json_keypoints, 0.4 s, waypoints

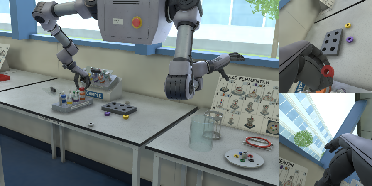R 323 -379 1152, 61 -61 -50, 35 -35 87, 96, tips 15 -12 123, 26 105 124, 5 106 125, -16 106 122, -40 102 103. L 277 509 938, 0 0 -100, -55 83 0, 26, tips 14 -25 124, 22 -67 126, 5 -66 125, -12 -43 56, -28 -40 51. Base. Camera -1190 -620 1425, 86 43 -27, 45 -89 3
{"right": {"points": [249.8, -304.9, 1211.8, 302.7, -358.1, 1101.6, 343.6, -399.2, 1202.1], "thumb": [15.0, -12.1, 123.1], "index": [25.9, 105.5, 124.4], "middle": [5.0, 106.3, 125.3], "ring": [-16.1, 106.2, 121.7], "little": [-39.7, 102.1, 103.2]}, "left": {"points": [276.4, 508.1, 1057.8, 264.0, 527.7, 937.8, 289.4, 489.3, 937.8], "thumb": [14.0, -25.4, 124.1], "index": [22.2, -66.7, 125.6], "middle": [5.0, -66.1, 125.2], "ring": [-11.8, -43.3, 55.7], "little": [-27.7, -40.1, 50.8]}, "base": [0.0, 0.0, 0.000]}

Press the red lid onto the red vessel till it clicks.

{"right": {"points": [249.6, -304.9, 1211.8, 302.3, -358.2, 1101.6, 343.2, -399.2, 1202.1], "thumb": [15.0, -11.9, 123.1], "index": [25.9, 105.4, 124.4], "middle": [5.0, 106.2, 125.3], "ring": [-16.1, 106.2, 121.8], "little": [-39.7, 102.0, 103.2]}, "left": {"points": [275.6, 600.8, 1068.9, 267.4, 613.6, 948.8, 283.3, 586.9, 948.9], "thumb": [18.1, -52.4, 115.1], "index": [21.2, -50.7, 120.6], "middle": [5.0, -53.1, 120.2], "ring": [-11.6, -43.3, 55.7], "little": [-27.5, -40.2, 50.7]}}
